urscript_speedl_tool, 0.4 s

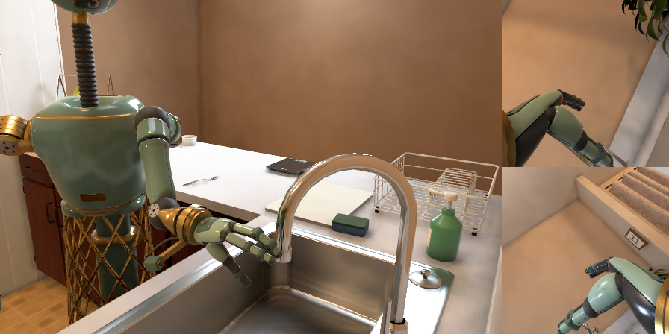R -456 34 628, 94 -18 30, 21 -40 -89, 81, tips 13 -10 103, 18 89 104, 3 90 105. L 12 296 492, 75 58 -32, -34 75 56, 81, tips 13 10 103, 17 -90 104, 3 -89 105. Camera 1405, 0 28 96, 100 -1 0

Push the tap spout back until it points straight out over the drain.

speedl(in_tool([0.001, -0.002, 0.002, 0.00, 0.00, 0.00]), a=5) # right
rq_move(0) # right
set_thumb([0.000, 0.000, 0.000]) # right
set_index([0.000, 0.000, 0.000]) # right
set_middle([0.000, 0.000, 0.000]) # right
speedl(in_tool([-0.039, -0.022, 0.049, 0.02, 0.05, 0.07]), a=5) # left
rq_move(0) # left
set_thumb([0.000, 0.000, 0.000]) # left
set_index([0.000, 0.000, 0.000]) # left
set_middle([0.000, 0.000, 0.000]) # left
